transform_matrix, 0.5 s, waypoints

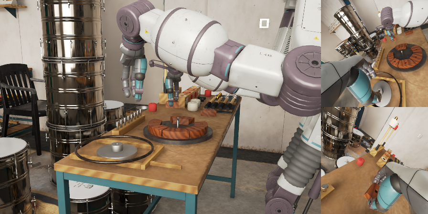R 560 -90 94, 1 -1 -100, 20 -98 1, 46, tips 21 26 153, 29 92 154, 5 93 154. L 520 400 215, 0 0 -100, -64 76 0, 50, tips 21 -23 153, 29 -93 154, 6 -93 154. Camera 103 1283 390, 34 -91 -22, -94 -35 1
right matrix: 0.979 0.203 0.006 0.560 0.203 -0.979 -0.007 -0.090 0.004 0.008 -1.000 0.094; gripper: 0.046; thumb: 0.021 0.026 0.153; index: 0.029 0.092 0.154; middle: 0.005 0.093 0.154
left matrix: -0.765 -0.645 -0.002 0.520 -0.645 0.765 -0.005 0.400 0.004 -0.003 -1.000 0.215; gripper: 0.050; thumb: 0.021 -0.023 0.153; index: 0.029 -0.093 0.154; middle: 0.006 -0.093 0.154

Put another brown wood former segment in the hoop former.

right matrix: 0.708 0.706 -0.002 0.522 0.706 -0.708 0.000 -0.062 -0.001 -0.002 -1.000 0.094; gripper: 0.032; thumb: 0.023 0.048 0.148; index: 0.029 0.077 0.151; middle: 0.006 0.085 0.152
left matrix: -0.764 -0.645 -0.001 0.520 -0.645 0.764 -0.005 0.401 0.004 -0.003 -1.000 0.215; thumb: 0.022 -0.023 0.153; index: 0.029 -0.092 0.154; middle: 0.005 -0.094 0.154
